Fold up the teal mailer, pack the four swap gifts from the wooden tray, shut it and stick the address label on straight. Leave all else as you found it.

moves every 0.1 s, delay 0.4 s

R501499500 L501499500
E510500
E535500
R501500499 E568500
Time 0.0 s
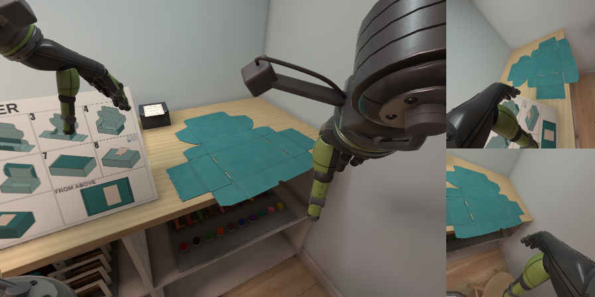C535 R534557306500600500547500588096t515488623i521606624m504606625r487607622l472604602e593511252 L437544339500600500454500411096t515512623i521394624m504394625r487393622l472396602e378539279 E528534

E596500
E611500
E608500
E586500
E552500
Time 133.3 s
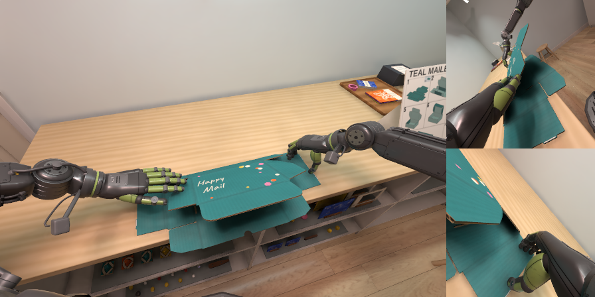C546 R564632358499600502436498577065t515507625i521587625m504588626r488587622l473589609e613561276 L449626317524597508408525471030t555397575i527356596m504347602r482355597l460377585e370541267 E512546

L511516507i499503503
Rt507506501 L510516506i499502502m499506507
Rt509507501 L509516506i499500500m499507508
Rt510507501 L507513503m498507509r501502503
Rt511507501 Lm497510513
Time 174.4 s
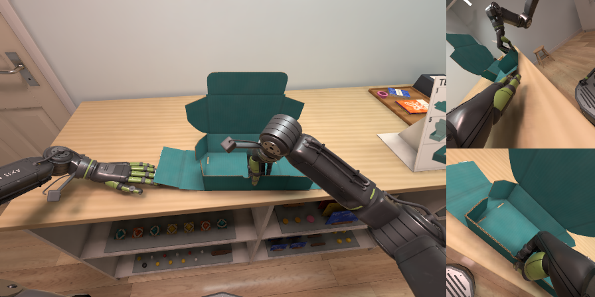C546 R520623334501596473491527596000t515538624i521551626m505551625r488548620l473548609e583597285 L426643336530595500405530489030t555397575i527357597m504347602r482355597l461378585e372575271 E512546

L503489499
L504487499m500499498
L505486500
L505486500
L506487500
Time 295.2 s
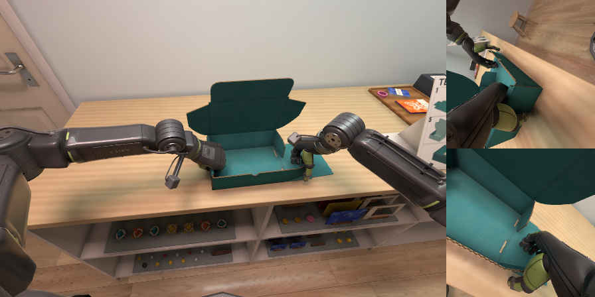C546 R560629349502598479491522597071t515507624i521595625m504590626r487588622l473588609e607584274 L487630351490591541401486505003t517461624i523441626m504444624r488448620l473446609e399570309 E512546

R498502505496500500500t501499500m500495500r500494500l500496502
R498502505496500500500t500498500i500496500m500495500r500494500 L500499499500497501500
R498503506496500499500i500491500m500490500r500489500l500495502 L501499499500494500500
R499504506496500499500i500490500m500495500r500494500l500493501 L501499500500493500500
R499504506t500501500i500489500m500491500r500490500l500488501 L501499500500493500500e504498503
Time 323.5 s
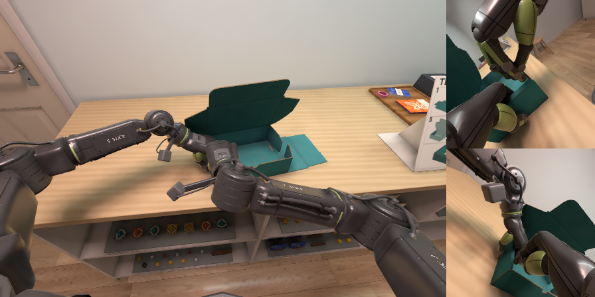C546 R493611338499593538481463591000t513556619i521544623m502552626r487551621l472553609e572596290 L487630351512599499401512491005t515462624i521442626m503443625r488446621l472446609e399579306 E512546

Rt502504498i498495498m501492496
Rt511509496i499507502m501497499r500501501
Rt529516490i503538505m500520506r498514505l498504501
Rt541525480i508572494m499563502r496545504l490522501
Rt545532469i508587476m497585486r496570491l486544494
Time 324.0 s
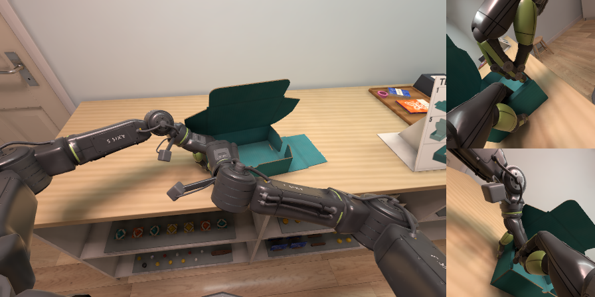C546 R493611338499593538481463591000t514557619i522545623m503552626r487551621l472553609e572596290 L487630351512599499401512491005t515462624i521442626m503443625r488446621l472446609e399579306 E512546

Rt536533462i500567474m500578472r498570477l489558480
Rt506526469i498545471r499548474l495544478 Lt502483494i500510497m501503499l501500500
Rt501513482i502533475m502534478r500522483l498522485
Rt498503498i499522487m502500499r500506494l499507494
Rt498487510i492500500m501460519r501481513l500495504
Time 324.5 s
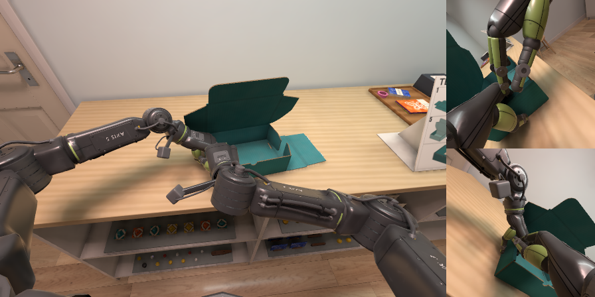C546 R493612336499593537480464591002t551578604i529599626m501591633r483595626l463575610e572596289 L486629353513599499401513489005t515462624i521442626m503443625r488446622l472446609e399578306 E512546

Rt490473515i487469507m504415505r504435518l507464516
Rt479460509i489448502m506406470r507406487l517429500 L501506492
Rt468454496m508422454r506424453l518431468
Rt476469494i498477497m504472463r505465452l508458459
Rt487482494i499493498l505490470
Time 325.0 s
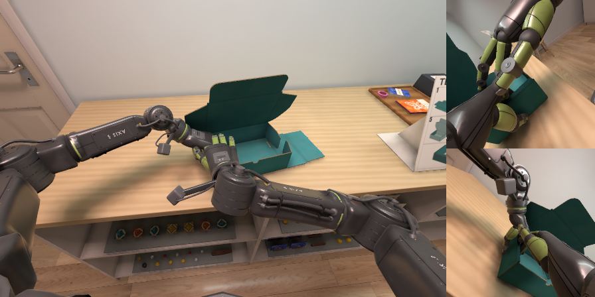C546 R493612336499593537479464591007t558600579i529604624m500639615r483637605l457618590e572596289 L487628352514599495401513489005t515462624i522441626m504443625r488446621l473446609e400578307 E512546

Rt495495498m500499495r500499493l503499492
Rt497497498i500495498r500500496l501501496
Rl501501498
Ri500496499m500500499
Ri501497499
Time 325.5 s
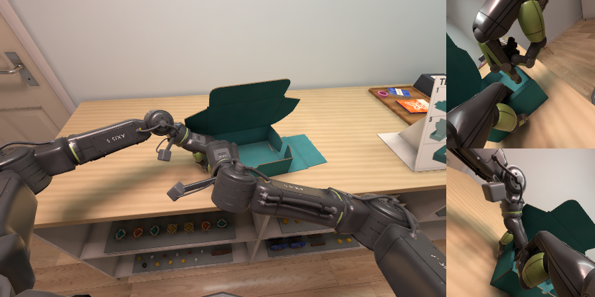C546 R493611338499593538481463591000t524547582i517552626m506544579r490540570l477538562e572596290 L487629351512599499401512491005t515462624i522441626m504443625r488446622l473446609e399579306 E512546

Ri500497499
Ri500499500
R501501499i500499500
R500504499i500501500
R500506499i500501500
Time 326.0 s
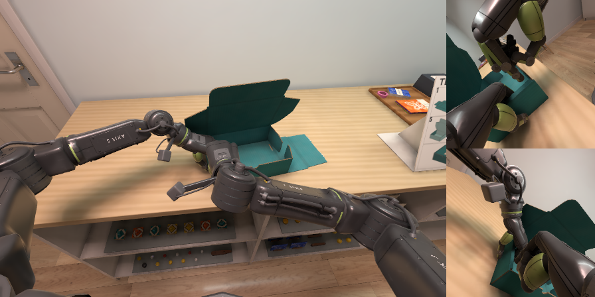C546 R493611338499593538481463591000t521545581i517548624m506543575r490540566l478539560e572596290 L487630351512599499401512491005t515462624i522441626m504443625r488446622l473446609e399579306 E512546

R500505498
R501505498i499503501
R501506498i499504502e501499499
R501508499
R501509500
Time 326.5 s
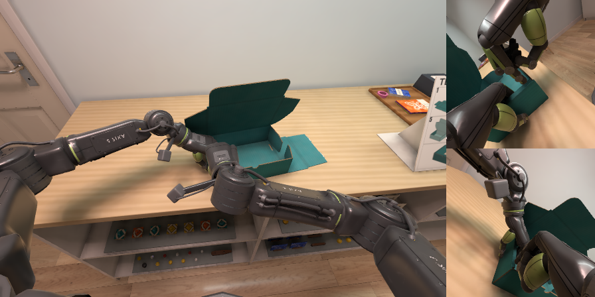C546 R493613338499593538481463591000t521545581i518546624m506543575r490540566l478539560e572597289 L487630351512599499401512491005t515462624i522441626m504443625r488446622l473446609e399579306 E512546

R502509500i500501500
hold
R501509500
Ri499503501
Ri499504501
